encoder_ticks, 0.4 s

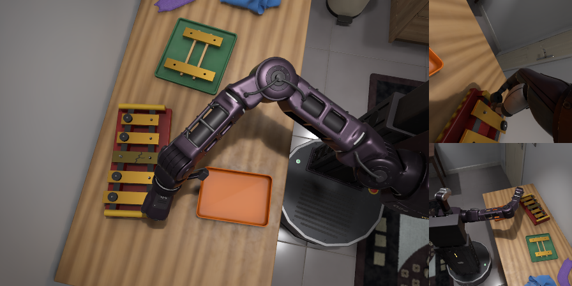R joints 41 115 -53 88 114 -40 -44, 345 -615 128, 7 -39 -92, 98 19 -1, 11, tips 12 22 104, 13 55 105, 5 38 52, -8 36 47, -18 35 43. Torso joints 481. Base. Camera 315 -458 892, -23 -10 -97, -37 93 -1
2519,3355,1444,3045,3350,1589,1548,11,12,22,104,13,55,105,5,38,52,-8,36,47,-18,35,43,481,0,0,2048

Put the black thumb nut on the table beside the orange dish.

2388,3338,1528,3186,3247,1669,1761,0,13,38,100,15,40,100,5,38,52,-9,36,47,-18,35,43,480,0,0,2048
